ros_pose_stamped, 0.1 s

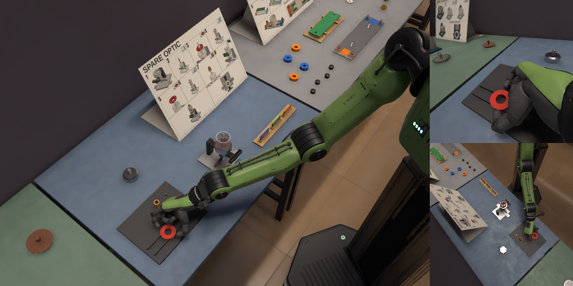R 700 -188 22, 43 44 -79, 72 -70 0, 36, tips 15 12 112, 15 81 113, 6 43 74, -10 40 66. Base. Camera 751 362 1157, -21 -57 -79, -94 35 0
pose: {position: {x: 0.7000, y: -0.1878, z: 0.0221}, orientation: {x: -0.871, y: -0.367, z: -0.300, w: 0.127}}
gripper: {position: 0.0357}
thumb: {thumb_x: 0.0152, thumb_y: 0.0117, thumb_z: 0.1121}
index: {index_x: 0.0153, index_y: 0.0813, index_z: 0.1128}
middle: {middle_x: 0.0062, middle_y: 0.0434, middle_z: 0.0742}
ring: {ring_x: -0.0099, ring_y: 0.0400, ring_z: 0.0661}
base: {forward: 0.0000, left: 0.0000, turn_left: 0.000}

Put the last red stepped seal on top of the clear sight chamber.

pose: {position: {x: 0.7021, y: -0.1852, z: 0.0165}, orientation: {x: -0.870, y: -0.369, z: -0.299, w: 0.129}}
gripper: {position: 0.0354}
thumb: {thumb_x: 0.0152, thumb_y: 0.0114, thumb_z: 0.1123}
index: {index_x: 0.0153, index_y: 0.0815, index_z: 0.1129}
middle: {middle_x: 0.0062, middle_y: 0.0432, middle_z: 0.0745}
ring: {ring_x: -0.0098, ring_y: 0.0399, ring_z: 0.0665}
base: {forward: -0.0001, left: 0.0000, turn_left: 0.001}
